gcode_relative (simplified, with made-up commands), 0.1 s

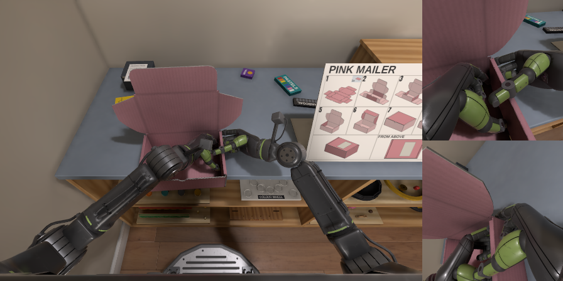R 454 -15 68, -9 99 -15, 90 1 -44, 71, tips 15 -12 123, 15 106 123, 7 43 73, -10 41 66, -21 39 59. L 430 -22 29, 2 -61 -79, -100 -4 0, 51, tips 13 -3 124, 12 -94 124, 6 -44 74, -10 -40 66, -22 -39 59. Base. Head 0 54. Camera 95 -1 571, 59 0 -81, 0 -100 0

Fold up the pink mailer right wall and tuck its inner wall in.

T1 G91 G1 X-1.8 Y0.0 Z-3.1 A-0.4 B-3.7 C0.2 S71.1
T2 G91 G1 X-0.1 Y-0.3 Z-1.2 A0.0 B0.0 C0.0 S48.1
T2 M100 (index) 1.0 0.9 -1.0
